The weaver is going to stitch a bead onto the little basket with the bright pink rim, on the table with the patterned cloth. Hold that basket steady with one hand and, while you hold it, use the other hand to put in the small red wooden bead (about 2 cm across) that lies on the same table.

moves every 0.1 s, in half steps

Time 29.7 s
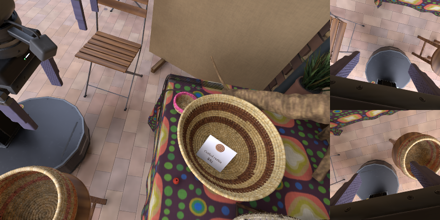C556 R447594308500600500490500400110e362519307 L448598403500600500490500401110e374519443

R498498500 L498498500
R498502500 L498504500
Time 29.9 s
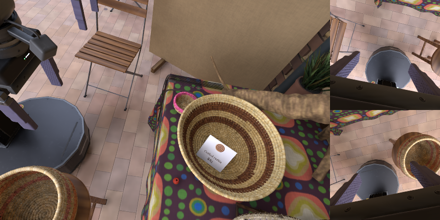C556 R447594308500600500490500400110e362519307 L448598403500600500490500401110e374519443

R498514500e500516500 L498514500e500516500
R498530500e500534500 L498530500e500534500
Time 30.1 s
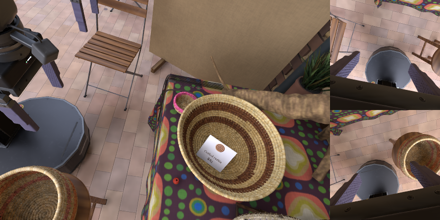C556 R447596308500600500490500400110e362520307 L448601403500600500490500401110e374520443

R498542500e500542500 L498542500e500542500
R498550500e502540500 L498550500e502542500
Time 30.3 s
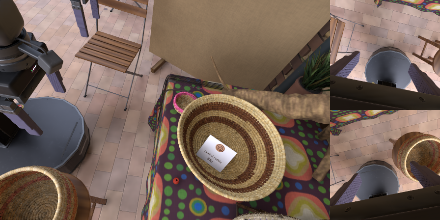C556 R447602308500600500490500400110e362525307 L448606403500600500490500401110e374525443

R498548500e502540500 L498548500e502540500
R498540500e500540500 L498540500e500540500
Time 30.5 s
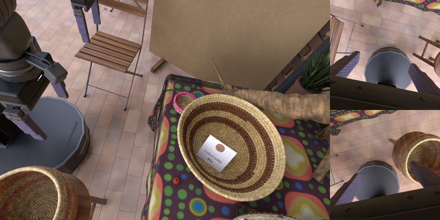C556 R447607308500600500490500401110e363529307 L448611403500600500490500401110e374530443

R498536502e500540500 L498536500e500540500
R498538502e500540500 L498536500e500540500
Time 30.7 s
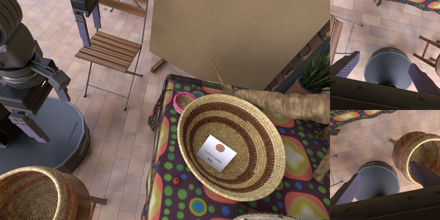C556 R447611308500600500490500401110e363534307 L448616403500600500490500401110e374534443

R498538500e500540502 L498538500e500540500
R498536500e500540502 L498538500e500540500
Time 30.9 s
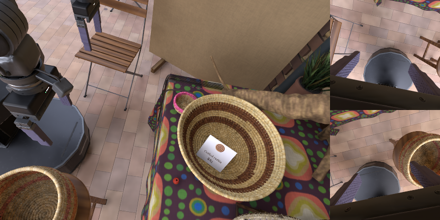C556 R447616308500600500490500400110e363538307 L448620403500600500490500401110e374538443

R498536500e500540500 L498536500e500540500
R498530500e500540500 L498530500e498540500
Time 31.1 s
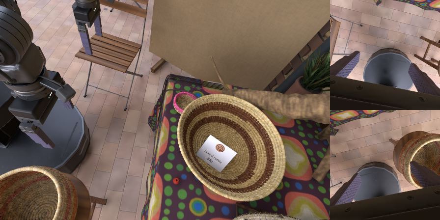C556 R447620308500600500490500400110e363543307 L448624403500600500490500401110e374543443

R498516500e500530500 L498516500e498530500
hold
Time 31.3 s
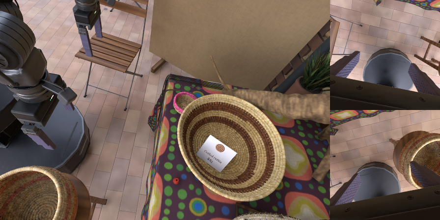C556 R447621308500600500490500400110e362546307 L448625403500600500490500401110e374547443

hold
hold
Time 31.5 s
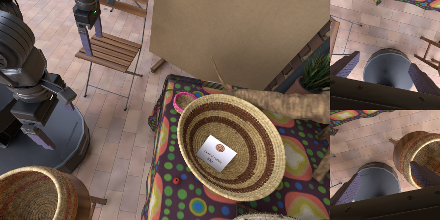C556 R447621308500600500490500400110e362546307 L448625403500600500490500401110e374547443

hold
hold
R506502498500500496495 L508502500500502496495
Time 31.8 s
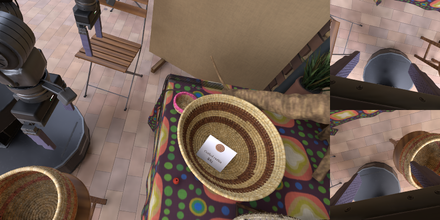C556 R447621308500600500490500400110e362546307 L448625403500600500490500401110e374547443

R514506495500500492491 L520504499498502492490
R520508493499500490500 L530506496495504490500
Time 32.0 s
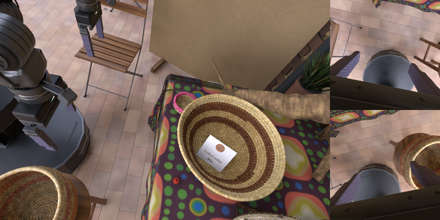C556 R448622308503600500490500400110e362546306 L450626403503600499489500401105e374547443

R526508492499500488486 L536506494495506488491
R531512490497500484500 L542508493495506484500
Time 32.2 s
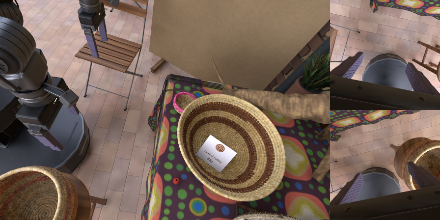C556 R451623307507600500490500400096e363546306 L454627402507600497487498401096e375547443

R535514488497500482496 L548508495495506482495
R539514488499500480500 L554510493493508482500
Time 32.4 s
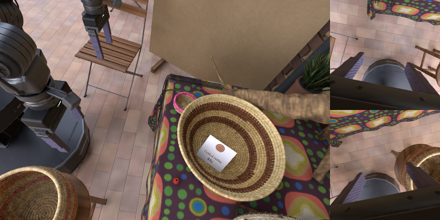C556 R456625306513599498490500400092e362547306 L460628402513599495484497401091e376547442

R545516487499500478495 L560510492493508480495
R547518485497500476500 L564512492493508476500
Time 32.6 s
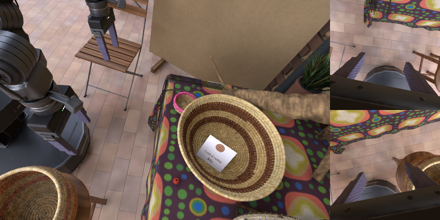C556 R461627304521598498490500400087e363547306 L466629401519598492481496402086e378548442

R549518485497500476496 L568512490492510474495
R553520483498500474500 L570512490490510475500
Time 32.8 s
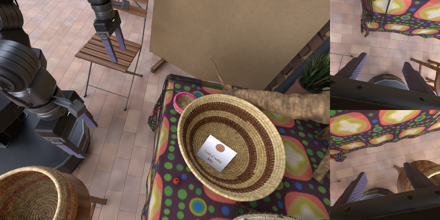C556 R466629302529596497490500401083e363547306 L474631400528595488477495403081e380548442

R555520483498500472495 L573510490490510475495
R555518485496500472500 L573510490490510475500
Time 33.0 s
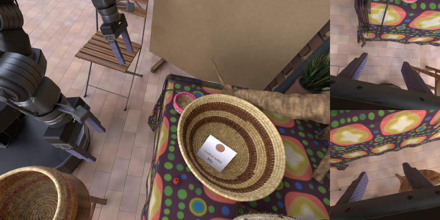C556 R473631300539592496490500401078e364547306 L482632398536592484472494404076e382549441

R555518483496500472496 L575512487490510473495
R555520483498500472500 L575512487490512473500
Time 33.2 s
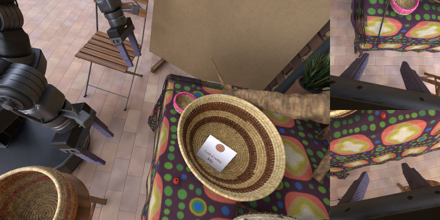C556 R479634298548588495490500401074e366547306 L491634397544588479468494405071e385550441

R557518485498500472495 L573510488490512473495
R555518485496500472500 L573512488490510473500
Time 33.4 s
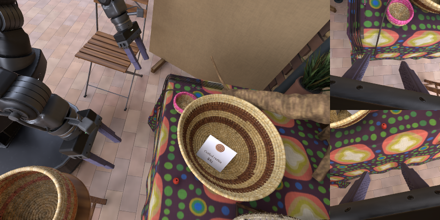C556 R485636297556582494490500401069e369548307 L499635396551582474463494407066e389552441

R553516483496500472496 L571510488490510475495
R551516485498500474500 L569508488490510475500
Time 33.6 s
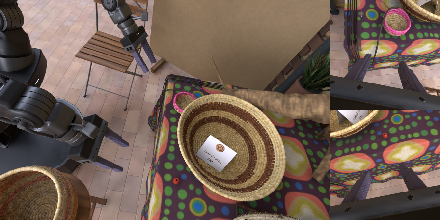C556 R492638295564576493490500401065e372549307 L507637394557576469459494409061e394555442

R549514485498500474495 L567508488492510474496
R547514485497500476500 L562508490493510476500
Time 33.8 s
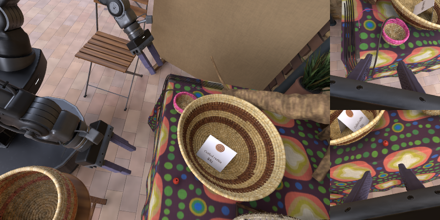C556 R497640293571570493490500401060e375551307 L515638393562570465455496411057e399558443

R543514485497500478495 L558508490491508479495
R539512488499500478500 L554506491491508479500
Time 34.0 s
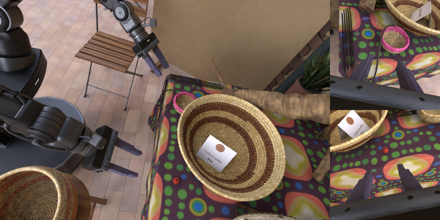C556 R502642291576564492490500401055e379553306 L522639392566564461452497412052e403563446

R537510490499500480496 L550506491493508480495
R531508490499498482500 L544504493495506484500
